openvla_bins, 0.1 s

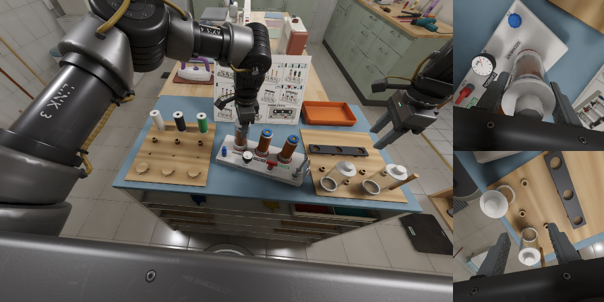R 434 -41 466, 0 60 80, 34 -75 56, 55. L 58 -84 608, 0 60 80, -13 -80 59, 57. Camera 1462, 0 -60 -80

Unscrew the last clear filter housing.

128 128 128 128 128 128 127 128 128 128 128 105 97 108
